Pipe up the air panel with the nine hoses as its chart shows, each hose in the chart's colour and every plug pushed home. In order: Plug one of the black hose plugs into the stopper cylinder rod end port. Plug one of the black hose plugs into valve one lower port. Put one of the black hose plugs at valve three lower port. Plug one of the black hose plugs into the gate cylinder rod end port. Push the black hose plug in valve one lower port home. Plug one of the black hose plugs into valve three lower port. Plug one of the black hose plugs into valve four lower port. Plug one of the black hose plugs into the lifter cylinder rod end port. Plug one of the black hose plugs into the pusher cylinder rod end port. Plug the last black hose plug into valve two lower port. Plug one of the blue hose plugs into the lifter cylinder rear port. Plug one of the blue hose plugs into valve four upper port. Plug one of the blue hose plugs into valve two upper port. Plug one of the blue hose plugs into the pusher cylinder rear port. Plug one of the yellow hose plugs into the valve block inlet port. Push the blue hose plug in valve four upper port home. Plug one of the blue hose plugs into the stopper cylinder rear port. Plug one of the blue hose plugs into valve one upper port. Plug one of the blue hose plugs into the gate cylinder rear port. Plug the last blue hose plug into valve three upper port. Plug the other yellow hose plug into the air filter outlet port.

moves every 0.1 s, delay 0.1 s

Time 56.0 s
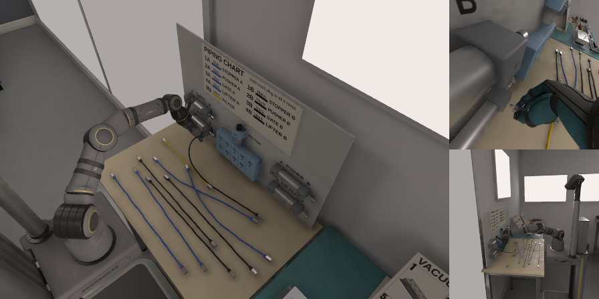C549 R472742488510588546562531428008t513530604i517550605m503551605e400682424

hold
R501499499500500502500t502523490i499484493
R502499499501501503500
R502499499501501505500
R502500499502502507500e509505501
R502500500502502508500
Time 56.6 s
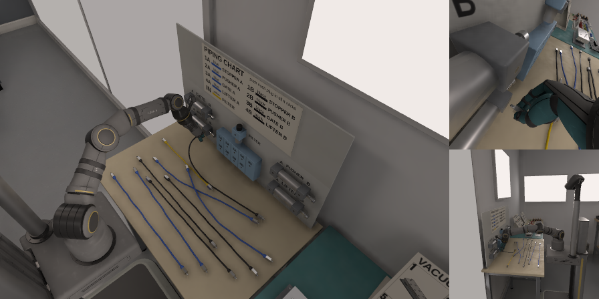C549 R473742487506588547559534427008t512530604i516550605m503551605e402683424

R502499501502502508500
R503499501502501507500
R503499501e508507501
R504499501501500503500
R503499501
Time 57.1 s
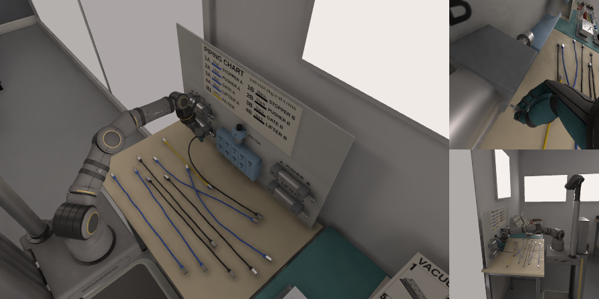C549 R473742488500588548555540427008t511530604i516550605m503551605e406686424

R503499501
hold
hold
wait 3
R500499498
R499499498
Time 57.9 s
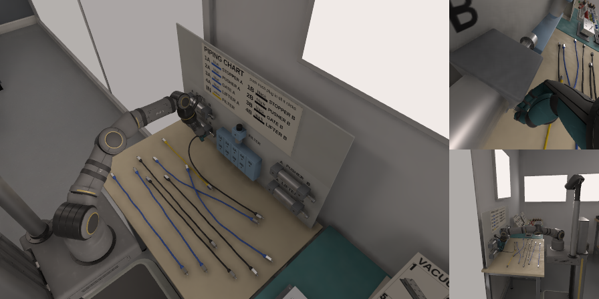C549 R474742489499587549555541427008t511530604i516550605m503551605e407686424

hold
R499499498
hold
hold
R501499500
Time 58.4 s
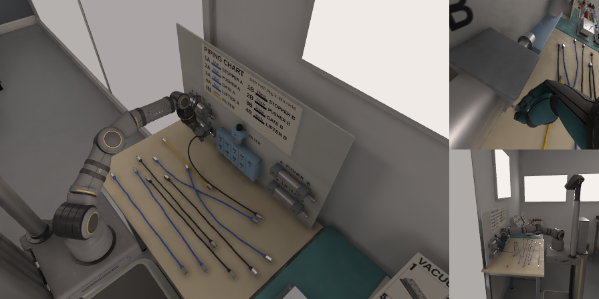C549 R473742488499587549555541427008t511530604i516550605m503551605e406686424

R502499500
R502499501
R502500501
R502500500
hold
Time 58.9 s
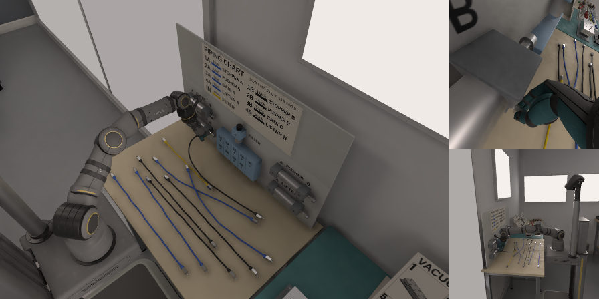C549 R474742489499587548555541427008t511530604i516550605m503551605e407686424

hold
R501499500t505523490
hold
R502499501
hold
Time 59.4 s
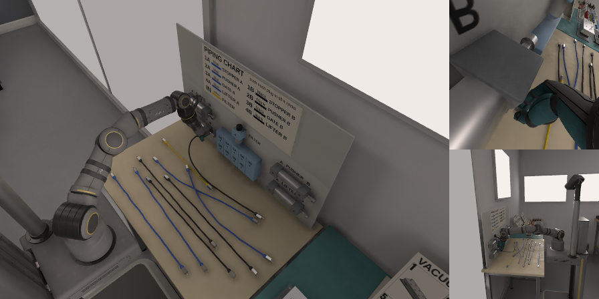C549 R474742489499587548555541427008t512530604i516550605m503551605e407687424

R503499501
hold
hold
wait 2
Rt505528487i501480491m501488495
R502499501t506529486i501479490m501488494
